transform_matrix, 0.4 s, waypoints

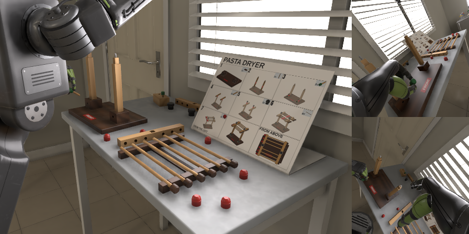R 286 -72 415, 0 0 -100, 100 0 0, 96, tips 15 -12 123, 21 106 124, 4 106 125, -13 107 122, -28 104 102. L 375 150 127, 4 -49 -87, -33 81 -48, 5, tips 16 -33 124, 16 -60 125, 7 -45 63, -10 -43 56, -22 -42 51. Base. Camera -458 -723 401, 85 41 -33, 44 -90 0
right matrix: 0.000 1.000 -0.002 0.286 1.000 0.000 -0.002 -0.072 -0.002 -0.002 -1.000 0.415; gripper: 0.096; thumb: 0.015 -0.012 0.123; index: 0.021 0.106 0.124; middle: 0.004 0.106 0.125; ring: -0.013 0.107 0.122; little: -0.028 0.104 0.102
left matrix: -0.942 -0.333 0.040 0.375 -0.308 0.813 -0.494 0.150 0.132 -0.478 -0.868 0.127; gripper: 0.005; thumb: 0.016 -0.033 0.124; index: 0.016 -0.060 0.125; middle: 0.007 -0.045 0.063; ring: -0.010 -0.043 0.056; little: -0.022 -0.042 0.051
base: 0.000 0.000 0.000

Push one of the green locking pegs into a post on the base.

right matrix: 0.000 1.000 -0.001 0.286 1.000 0.000 -0.001 -0.072 -0.001 -0.001 -1.000 0.415
left matrix: -0.974 0.104 0.203 0.323 -0.024 0.837 -0.547 0.045 -0.227 -0.538 -0.812 0.078; gripper: 0.000; thumb: 0.017 -0.048 0.119; index: 0.018 -0.045 0.120; little: -0.022 -0.042 0.050
